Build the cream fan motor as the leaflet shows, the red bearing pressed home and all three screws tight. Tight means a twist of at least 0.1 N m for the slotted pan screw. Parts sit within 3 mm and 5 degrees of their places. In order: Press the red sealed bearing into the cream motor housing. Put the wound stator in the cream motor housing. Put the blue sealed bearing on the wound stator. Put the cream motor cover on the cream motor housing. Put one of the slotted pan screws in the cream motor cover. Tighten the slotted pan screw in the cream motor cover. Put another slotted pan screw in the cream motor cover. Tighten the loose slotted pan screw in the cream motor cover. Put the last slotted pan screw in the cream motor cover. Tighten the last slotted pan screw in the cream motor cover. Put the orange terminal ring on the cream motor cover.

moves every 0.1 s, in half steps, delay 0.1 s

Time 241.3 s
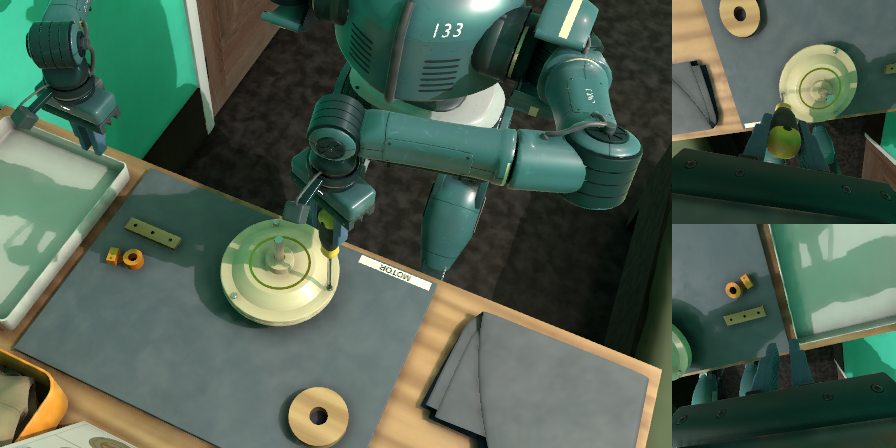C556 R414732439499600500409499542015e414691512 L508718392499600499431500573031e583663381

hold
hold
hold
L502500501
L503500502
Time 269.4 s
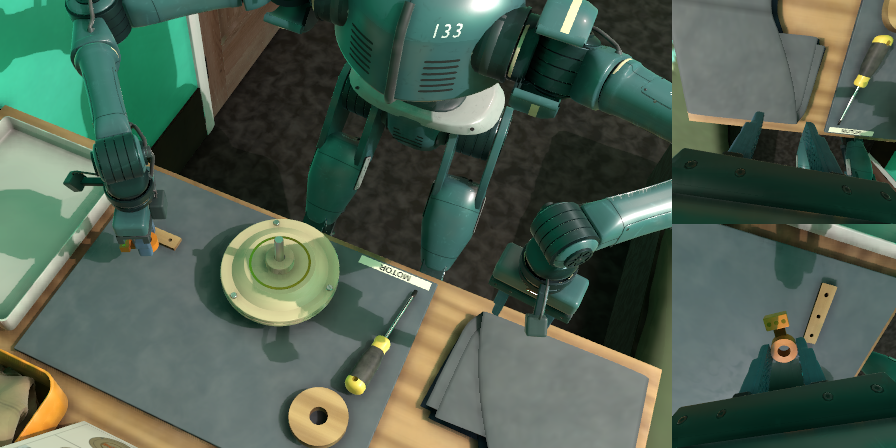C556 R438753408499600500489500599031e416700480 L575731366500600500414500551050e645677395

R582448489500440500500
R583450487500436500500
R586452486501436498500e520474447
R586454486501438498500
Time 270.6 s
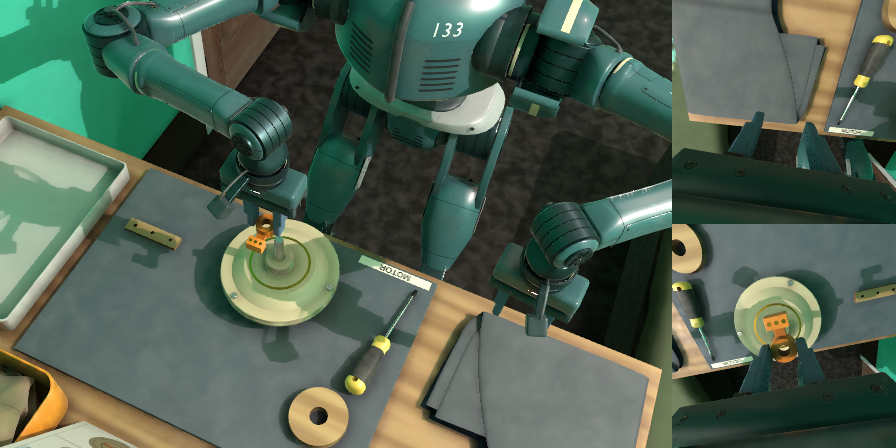C556 R485729401499600500408499539031e431686451 L575731366500600500414500551050e645676395

hold
hold
R500502500
hold
R506504501
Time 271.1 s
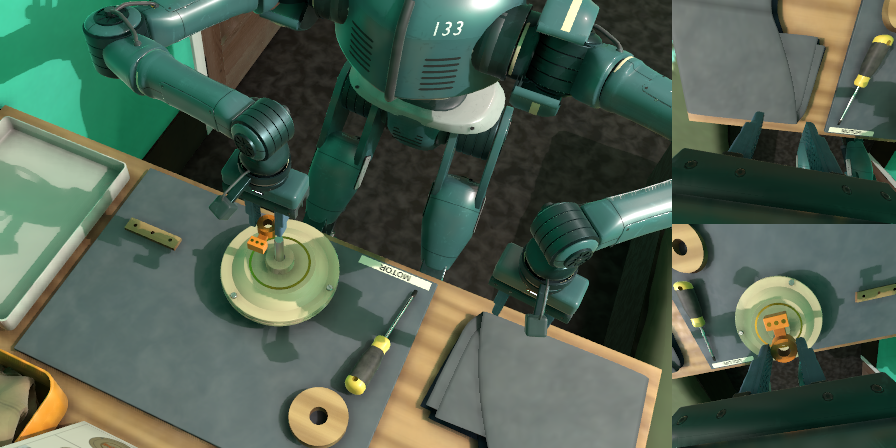C556 R486729401499600500408499539031e432685450 L575731366500600500414500551050e645676395

R516512504500502500500
R519524504
R514534503500502500500
R508536502
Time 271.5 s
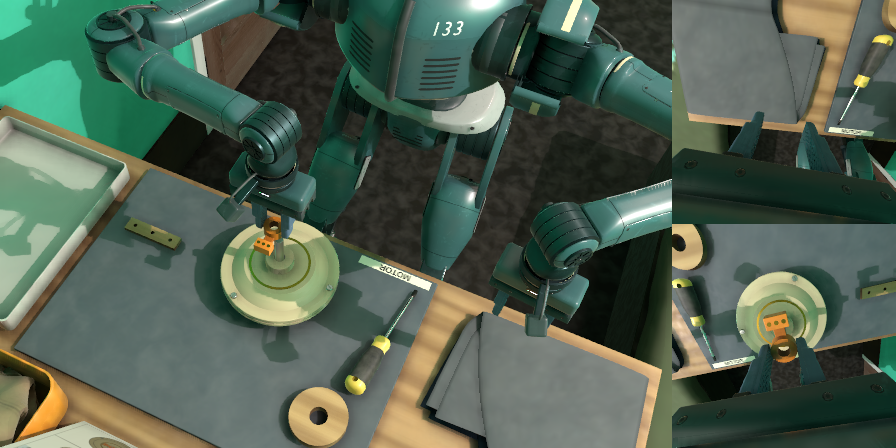C556 R488731401499600500408499540031e433687449 L575731366500600500414500551050e645676395

R503530499
R500530500
R500536500
R498544499498502499500
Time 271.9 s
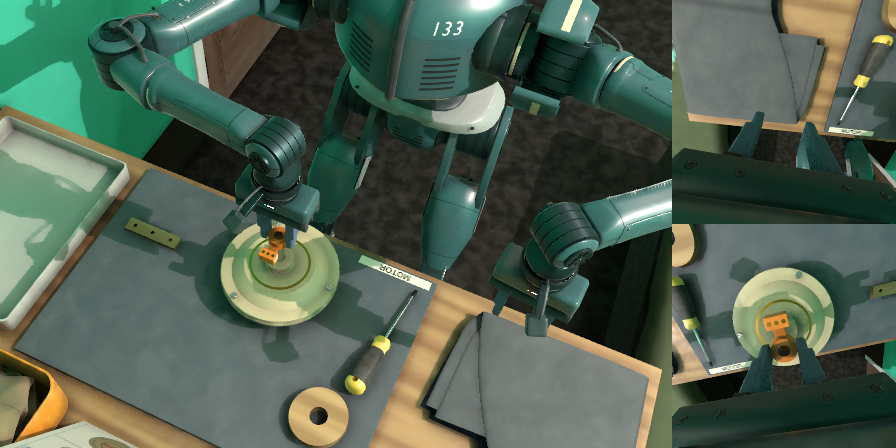C556 R489739401499600500408499540031e433690449 L575731366500600500414500551050e645676395

R500550500
R500544500500500500500
R500530500
R500516500
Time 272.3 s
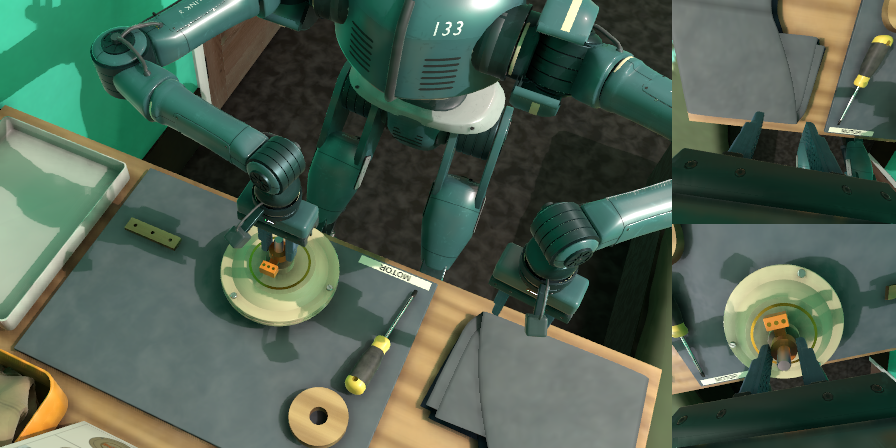C556 R489749401499600500409499541031e432695449 L575731366500600500414500551050e645676395

hold
hold
R498504499500500500517
hold
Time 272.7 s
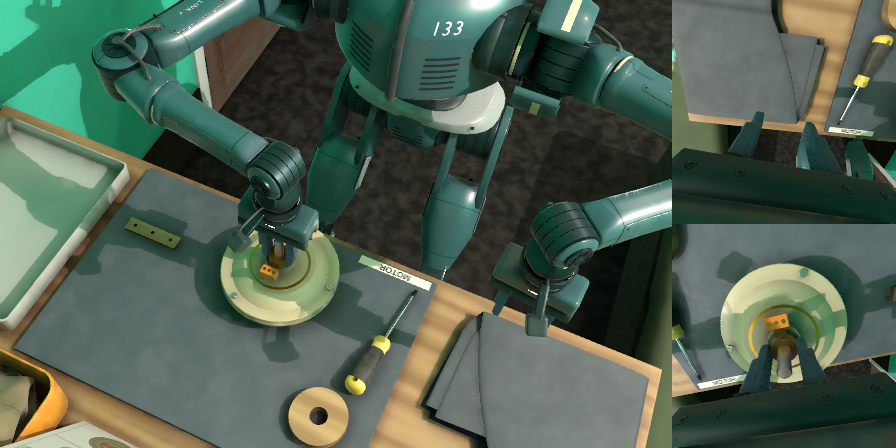C556 R489750401499600500409499541033e432696449 L575731366500600500414500551050e645676395

R500500500
hold
R500490500
R500478500
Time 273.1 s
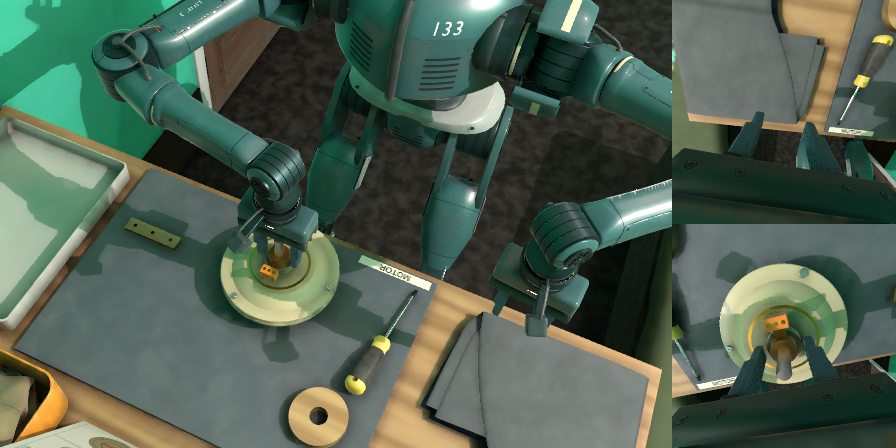C556 R489751401499600500409499541048e432697449 L575731366500600500414500551050e645676395

R500456500
R500430500
R500412500
R502410501
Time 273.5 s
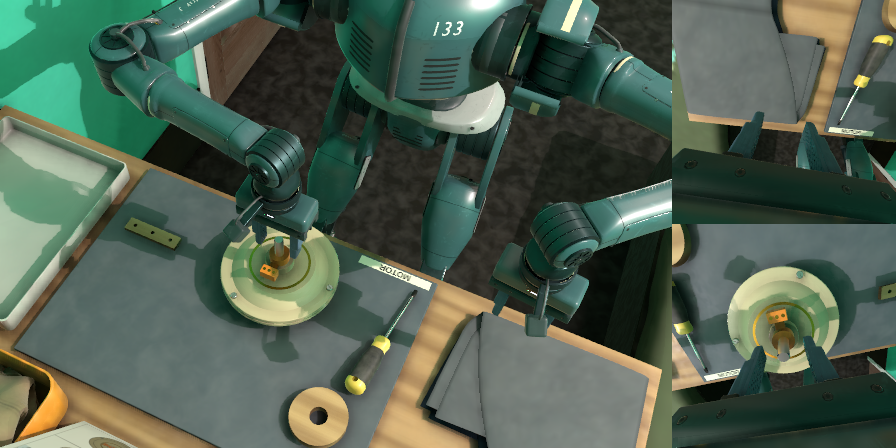C556 R489739401499600499409499541048e432689449 L575731366500600500414500551050e645676395

R502422501
R500444500
R500470500e501476503
R500488500e502488501
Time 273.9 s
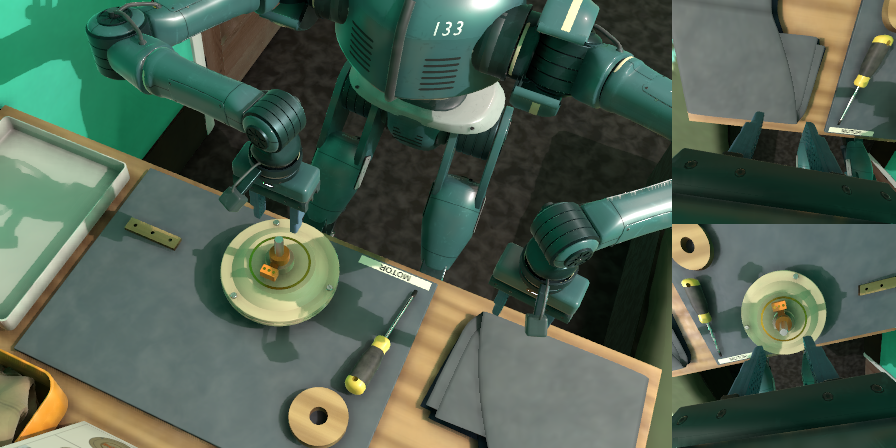C556 R489725401499600499409499541048e433684448 L575731366500600500414500551050e645676395

Re499498502
R500500500
hold
hold
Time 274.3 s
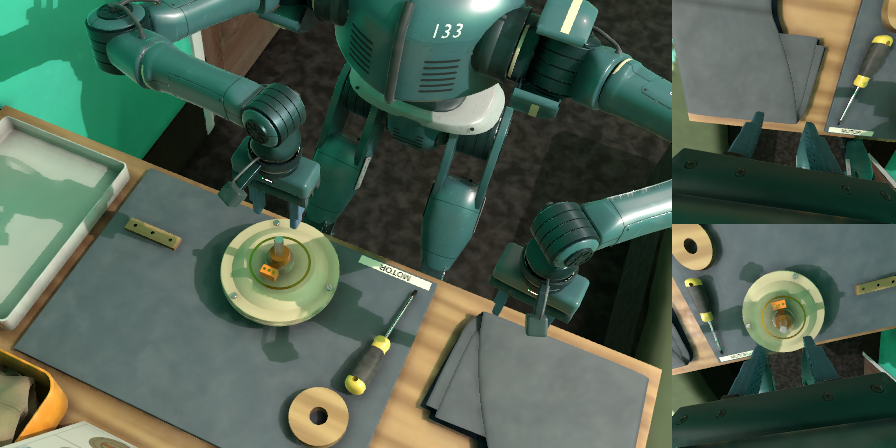C556 R489723401499600500409499541048e433682449 L575731366500600500414500551050e645676395

hold
hold
hold
hold
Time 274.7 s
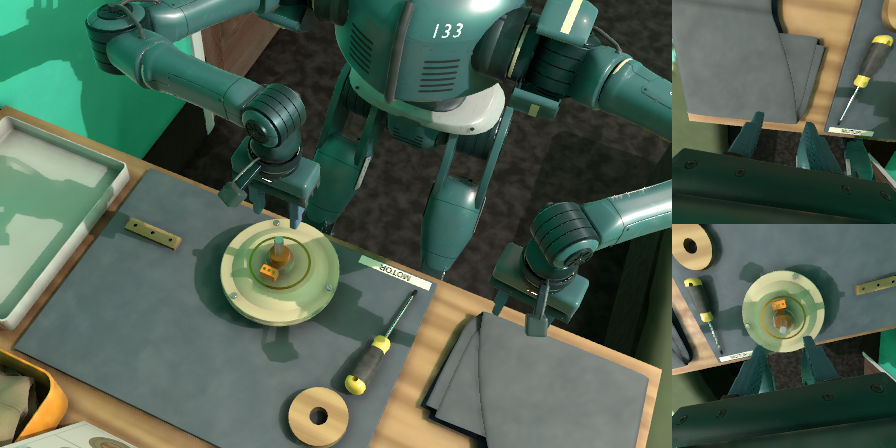C556 R489723401499600500409499541048e433682449 L575731366500600500414500551050e645676395

hold
hold
hold
hold
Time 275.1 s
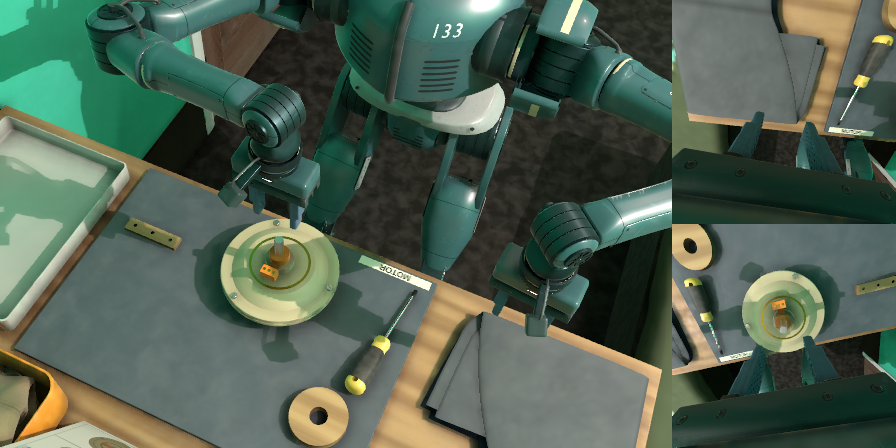C556 R489723401499600500409499541048e433682449 L575731366500600500414500551050e645676395

done
